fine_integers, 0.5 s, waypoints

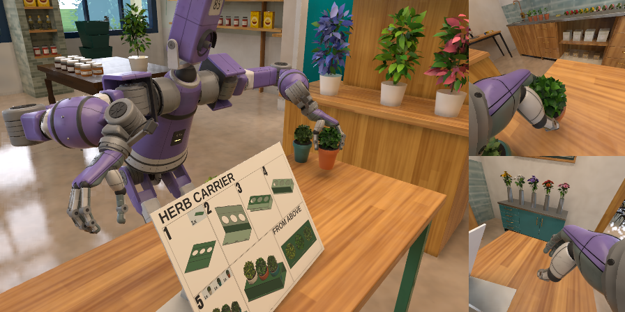R 495 -493 201, 45 -9 -89, 7 -99 14, 39, tips 15 20 124, 21 74 125, 4 74 125, -13 75 121. L 466 345 116, 29 -26 -92, -65 -76 0, 68, tips 15 -6 125, 24 -88 126, 6 -89 125, -10 -43 56. Base. Camera 1073 -724 588, -65 64 -40, 70 71 1
49534,-49272,20133,29419,1516,6916,3922,1512,1971,12419,2141,7393,12547,385,7393,12536,-1288,7459,12131,46596,34465,11587,27638,-10184,5614,6775,1502,-566,12465,2391,-8788,12551,613,-8894,12525,-1005,-4276,5575,0,0,0

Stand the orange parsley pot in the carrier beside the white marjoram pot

49516,-49288,20135,29421,1514,6918,3935,1553,2003,12482,2140,7458,12546,370,7332,12575,-1287,7461,12127,48193,27292,15108,26550,-12172,5410,5158,1909,-5441,11210,2183,-5968,12148,608,-6530,12031,-1001,-4243,5588,0,-1,0
